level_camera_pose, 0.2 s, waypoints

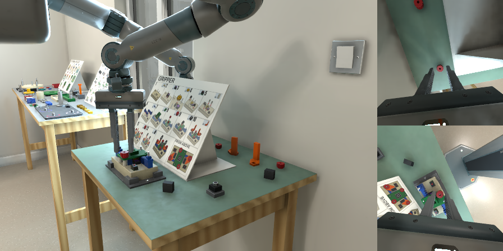R -187 277 802, 0 100 0, -100 0 2, 30. L -15 325 1210, 0 100 0, -86 0 -51, 40. Base. Camera 367, 0 25 97, 100 0 0
R453569451500600500400500502030 L496581552500600500414500449040 B500500500

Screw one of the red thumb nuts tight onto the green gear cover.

R454570450500600500400500503030 L496581552500600500413500450040
